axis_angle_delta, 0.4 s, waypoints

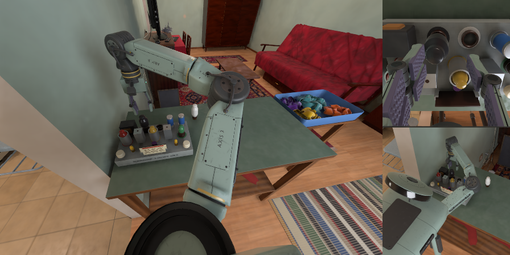R 734 115 179, 0 -1 -100, 0 -100 1, 52. Base. Camera 236 -14 529, 69 -13 -71, -18 -98 0

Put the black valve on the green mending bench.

position: -0.5 1.6 -0.4; rotation: 0.96 0.27 -0.01 0.3
base: 0.0 0.0 0.0
